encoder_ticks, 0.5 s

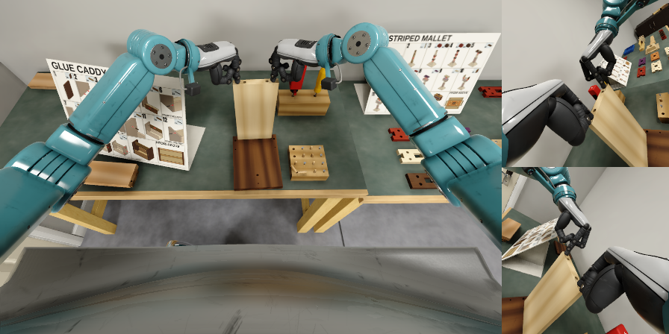R joints 49 24 -40 82 71 -53 -23, 568 -64 1079, 16 34 -93, 57 74 37, 0, tips 21 44 81, 17 48 125, 6 43 74. L joints 47 22 -41 88 57 -52 -8, 563 38 1079, 19 -33 -93, -65 67 -37, 0, tips 21 -44 80, 17 -48 124, 6 -44 74. Torso joints 435. Base. Head 0 62. Camera 90 0 1473, 47 0 -88, 0 -100 0
2607,2326,1594,2985,2859,1443,1781,0,21,44,81,17,48,125,6,43,74,2580,2298,1583,3052,2696,1460,1955,0,21,-44,80,17,-48,124,6,-44,74,435,0,0,2048,2047,2752

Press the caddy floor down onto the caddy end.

2601,2315,1582,2947,2860,1443,1755,0,21,44,81,18,41,121,6,43,74,2573,2290,1571,3017,2698,1464,1936,0,22,-45,80,18,-43,122,6,-44,75,434,0,0,2048,2047,2752
